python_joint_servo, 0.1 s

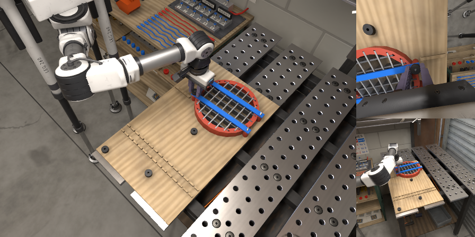R joints 25 111 -87 108 -70 86 160, 638 240 63, 0 -1 -100, -98 -22 0, 24. Torso joints 639. Base. Camera 1077 -176 859, -41 32 -85, 60 80 1
arm.servo_j([0.441, 1.933, -1.524, 1.887, -1.213, 1.508, 2.795])
arm.gripper.move(0.024)
torso.move(0.639)
base.move(0.000, 0.000, 0.000)

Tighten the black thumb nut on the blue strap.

arm.servo_j([0.440, 1.934, -1.523, 1.890, -1.216, 1.509, 2.801])
arm.gripper.move(0.000)
